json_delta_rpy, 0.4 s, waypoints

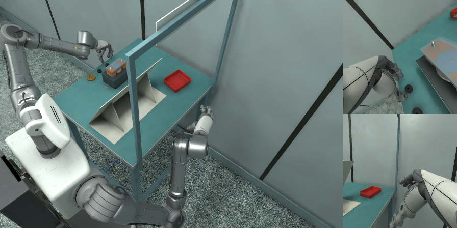R 645 -168 164, 34 63 -70, 89 2 45, 104, tips 9 -10 133, 25 112 135, 7 113 135, -11 113 131. L 647 537 63, 0 0 -100, -98 -20 0, 40, tips 14 -22 134, 26 -78 136, 7 -78 135, -11 -44 71. Base. Camera -19 -591 1220, 45 39 -80, 70 -71 5

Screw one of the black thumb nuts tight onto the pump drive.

{"right": {"position": {"x": 0.1, "y": 0.0, "z": 0.0}, "thumb": {"thumb_x": 0.0, "thumb_y": 0.1, "thumb_z": 0.0}, "index": {"index_x": 0.0, "index_y": -0.1, "index_z": 0.0}, "ring": {"ring_x": 0.0, "ring_y": -0.1, "ring_z": 0.0}}, "left": {"position": {"x": -0.8, "y": -1.0, "z": -29.5}, "grip": 0.25, "thumb": {"thumb_x": 0.3, "thumb_y": -7.0, "thumb_z": -0.8}, "index": {"index_x": 0.0, "index_y": 4.6, "index_z": -0.8}, "middle": {"middle_x": -0.1, "middle_y": 3.6, "middle_z": -0.8}, "ring": {"ring_x": -0.1, "ring_y": 0.0, "ring_z": -1.5}}}
